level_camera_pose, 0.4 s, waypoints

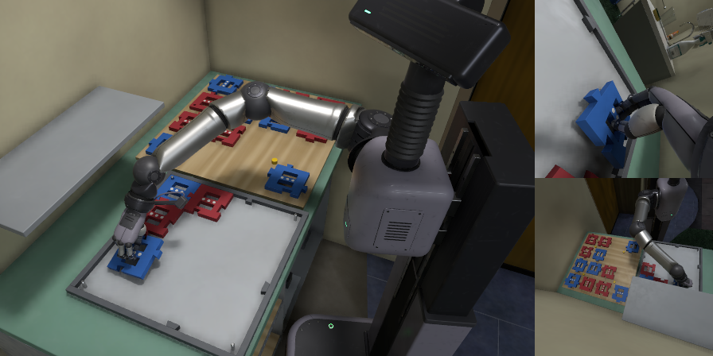R -309 793 587, -15 99 5, -38 -1 -92, 9, tips 12 29 104, 20 51 106, 5 49 106, -9 36 46. Base. Camera 1655, 0 69 73, 100 0 0
R423698397485599505462499408009t500500500i500500500m500500500r500500500 B500500500

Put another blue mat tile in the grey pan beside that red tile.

R423702396485599505461499408000t501528487i497482492m500488494
